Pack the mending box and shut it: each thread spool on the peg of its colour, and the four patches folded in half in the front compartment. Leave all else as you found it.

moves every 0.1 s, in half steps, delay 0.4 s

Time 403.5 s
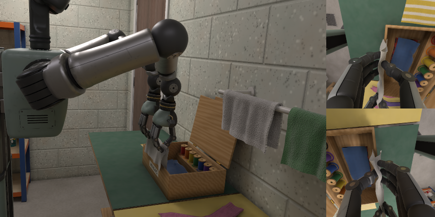C512 R501588505489599500406489467000t500488644i523502646m500505647r477502646e499490434 L488589544491599493594511532000t500510644i523495646m500492646r477496646e440489594

R477522492496500510500 L477520492497500508500
R487530496496500510500 L487532496496500510500
R492532499497500508500 L494534499499500508500
R494528497499498506500 L496528497499502506500
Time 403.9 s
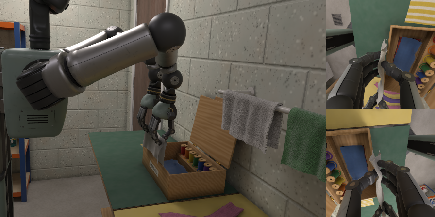C512 R498583503483599500407484467000t500488644i523502646m500505647r477502646e499490432 L484584542486598490593517531000t500510644i523495646m500492646r477496646e438487594

R496518497 L494518497497502504500
R496510497500500502500 L494510497
R496504499 L496504499
hold
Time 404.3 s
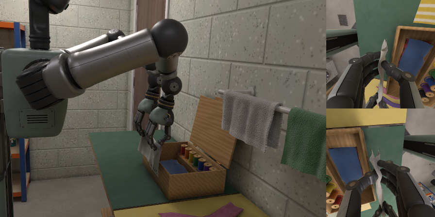C512 R495590503477597497408477468000t500488644i523502646m500505647r477502646e501494434 L482591541480597488592523531000t500510644i523495646m500492646r477496646e441492594

hold
hold
hold
hold
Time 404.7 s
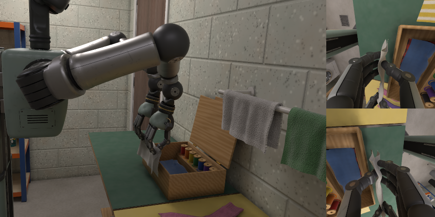C512 R495592502475597497409476467000t500488644i523502646m500505647r477502646e502495435 L481593541478597487592525530000t500510644i523495646m500492646r477496646e441493594

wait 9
R500502500 L502500500500500502500
R506504501500500502500 L506504501
R511506504499500504500 L510508502499498504500
R517510505499500504500 L515510505497498504500
R521514506499498506500 L521514506497500504500
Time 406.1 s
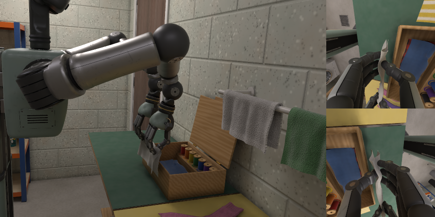C512 R495592502475597497409476467000t500488644i523502646m500505647r477502646e502495435 L481593541478597487592525530000t500510644i523495646m500492646r477496646e442493594

R525516506499498506500 L525516506497500506500
R527516509499498506500 L525516506497500508500
R527518507499498506500 L527516507497500506500
R525518508499500506500 L525518508497500504500
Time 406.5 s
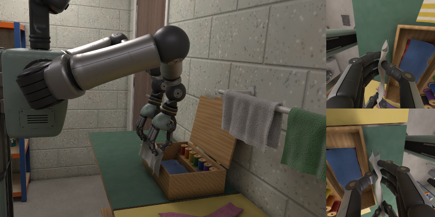C512 R498594503472596496409473467000t500488644i523502646m500505647r477502646e502497438 L485595542476596486591527531000t500510644i523495646m500492646r477496646e444495592

R525518508499500504500 L523520508497500504500
R523520508 L523520508
R523520508 L523522508
R521522508500500500500 L523522508
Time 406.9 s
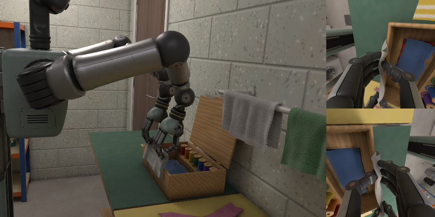C512 R504598505468594495412468466000t500488644i523502646m500505647r477502646e503500443 L491599544471594484590533530000t500510644i523495646m500492646r477496646e449499587

R521522508 L521522508
R521522508 L521522508
R521522508 L521522508
R521524508500500498500 L519524507500498498500
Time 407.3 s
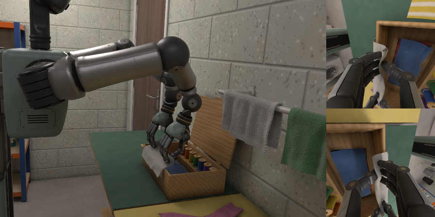C512 R510603507466594495412466466000t500488644i523502646m500505647r477502646e503504448 L496604546470594483589534529000t500510644i523495646m500492646r477496646e453502583

R519524507501500494500 L519524507503498496500
R517526507501500492500 L517526507505500493500
R515526507502502490500 L515526505506500491500
R515524505502502488500 L515524505506498489500
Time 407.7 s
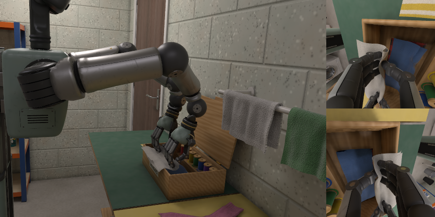C512 R515608509466594495412466466000t500488644i523502646m500505647r477502646e503507453 L501609547470594483589534529000t500510644i523495646m500492646r477496646e456506580

R517522505504500487500 L517524507506498487500
R519522507505500483500e503508496 L519522507507500485500
R519520507507502481500e501500496 L519520509507500481500
R519514507508502479500e501502492 L519514509508498479500e496500510
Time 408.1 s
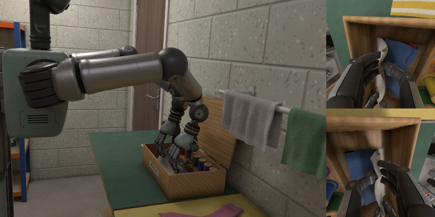C512 R519614510471596496410472467000t500488644i523502646m500505647r477502646e504511455 L506615549475596486591529531000t500510644i523495646m500492646r477496646e457510579

R519508507506502479500 L519510507508498479500
R517506507505500481500 L517504505509500481500
R513504504505500485500 L511504504509500485500
R510500502504500489500 L510500504506500489500i500501500
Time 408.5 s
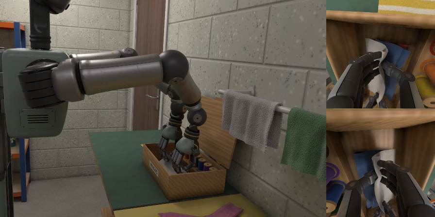C512 R524619512484599499407484466000t500488644i523502646m500505647r477502646e504511452 L510620551486599490593516533000t500510644i523495646m500492646r477496646e456511581

R504500501502500490500 L506500503503500492500
R502500500
hold
hold
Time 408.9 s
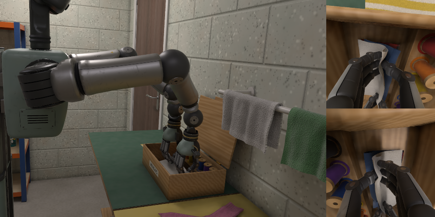C512 R528621514496600503406497466000t500488644i523502646m500505647r477502646e504511450 L514622552499600496594503533000t500510644i523495646m500492646r477496646e455510583

hold
hold
hold
hold
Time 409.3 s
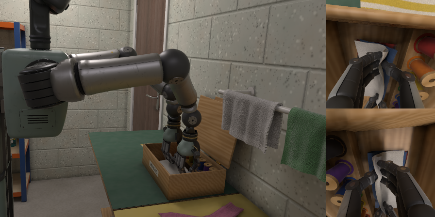C512 R529621514500600503406501466000t500488644i523502646m500505647r477502646e504511451 L515622553501600497594500534000t500510644i523495646m500492646r477496646e455510583

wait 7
R498498500m500496499 L500498500500500498500t500498499i500499500m500502499
R500498500503502496500t500499499i500505500m500502499r500506500 L500498500501500496500t500502500i500494501m500497500r500495500
R500498500503502492500t500493500i500514501m500511499r500514501 L500498500503498492500t500509501i500487501m500490500r500486501
R502498500504500490500t500490501i500517501m500513499r500518501 L502498500504498489500t500513501i500484500m500486500r500485500
R504498503504500487500i500515501m500513500 L504496501504500487500i500488500r500486500
R506498503507500485500 L506494503505500485500r500492500
R506496503507500483500i500504500 L506494503507500483500
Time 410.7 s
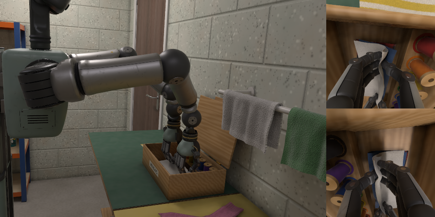C512 R529621514501600504406503467001t500487644i523504646m500506647r477504646e505510449 L515622553503600498594498534002t500511644i523492646m500491646r477494646e455509584

R506494501507502483500 L504494501507500483500
R504492501507502483500m500501500r500501500 L502494498505500483500
R502492500505500483500e502504488 L502492500505498483500e493506515
R502488502505500485500e504510489 L502488502507498483500e493510515
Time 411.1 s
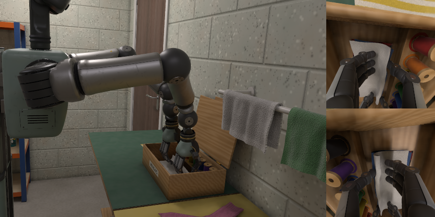C512 R531621514511599508406513467023t500479645i523520647m500520646r477520647e505510447 L517621553513599501593487534026t500522645i523479646m500479646r477479646e453508586

R502484502504500487500e502508486 L502486502507500485500e493508515
R502480500504500489500 L500480500504500489500
R498476498503500492500 L498474500
R494472497500500500500 L494470499500500500500
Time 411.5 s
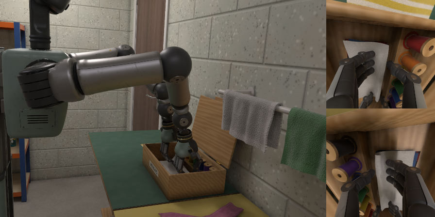C512 R532619515523596512409526469025t500478645i523521647m500521647r477521647e505510443 L518620553526596506590474534028t500523645i523478646m500478646r477479646e451508589

R490472496497500506500 L490472496497500506500
R489474496496500510500 L489474494496500510500
R487476496496500511500 L489476496496500511500
R487476496496500511500 L489476496496502511500
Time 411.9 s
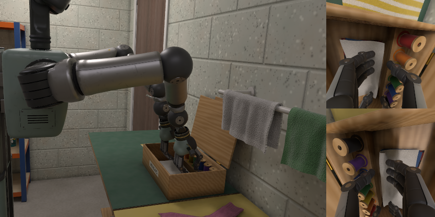C512 R533615515530594514411533469025t500478645i523521647m500521647r477521647e505508441 L519616554532594508588467533028t500523645i523478646m500478646r477479646e449506591

R485476495496500511500 L489476496496500511500
R485476493496500511500 L487476496496500510500
R485476493496500510500 L485476493496500510500
R485476493496500510500 L483476495496500510500
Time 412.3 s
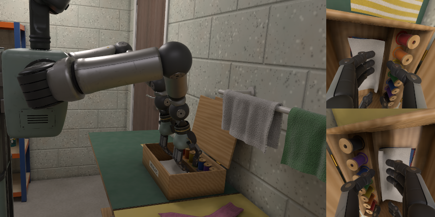C512 R531610514523597512409526469025t500478645i523521647m500521647r477521647e505505440 L517610553525597505591474534028t500523645i523478646m500478646r477479646e448503591

R485476495496500510500 L485476493496502510500
R485476495496500510500 L485476495496502510500
R485476495496498510500 L485478493496500510500
R487480496497498508500 L487482496499500508500
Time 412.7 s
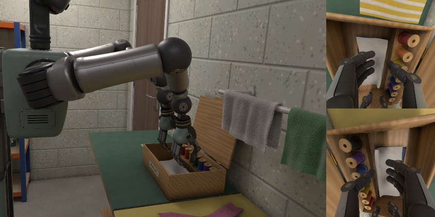C512 R528605513515598509407518468025t500478645i523521647m500521647r477521647e504502440 L514605552518598503592482534028t500523645i523478646m500478646r477479646e447501591

R489484496497500506500 L489484496499500508500
R490488496499500506500 L490486496
R494492497499500504500 L494490499499500504500
R496496497
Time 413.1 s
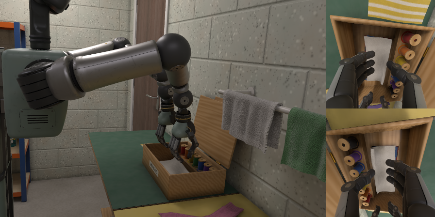C512 R525600512508599507406510467025t500478645i523521647m500521647r477521647e503500440 L511601551511599500593490534028t500523645i523478646m500478646r477479646e447498591

hold
hold
hold
L496498497
